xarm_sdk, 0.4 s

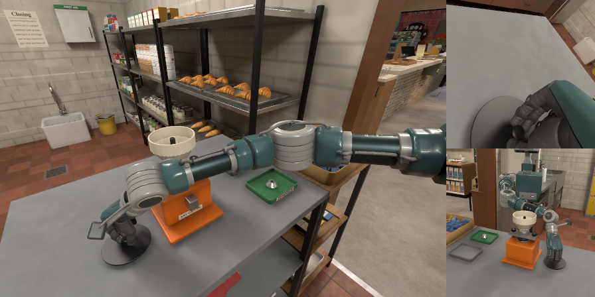R 667 218 27, 0 0 -100, 97 25 0, 15, tips 15 31 124, 22 61 126, 4 61 125, -12 55 122, -28 57 109. Base. Camera 262 326 467, 55 -69 -48, -79 -62 -1
arm.set_servo_cartesian([666.8, 217.9, 26.5, 179.8, 0.2, 104.7])
arm.set_gripper_position(133)
arm.move_thumb(14.7, 30.9, 124.1)
arm.move_index(21.7, 61.1, 125.9)
arm.move_middle(4.4, 60.8, 125.5)
arm.move_ring(-12.4, 54.6, 121.9)
arm.move_little(-28.0, 56.5, 109.1)
base.move(0.0, 0.0, 0.0)

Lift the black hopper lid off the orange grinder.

arm.set_servo_cartesian([666.5, 216.1, 71.9, 179.9, 0.2, 102.1])
arm.set_gripper_position(210)
arm.move_thumb(14.6, 25.0, 124.1)
arm.move_index(21.7, 67.9, 125.9)
arm.move_middle(4.4, 67.9, 125.3)
arm.move_ring(-12.4, 63.8, 121.8)
arm.move_little(-28.0, 64.2, 109.1)
base.move(0.0, 0.1, 0.0)
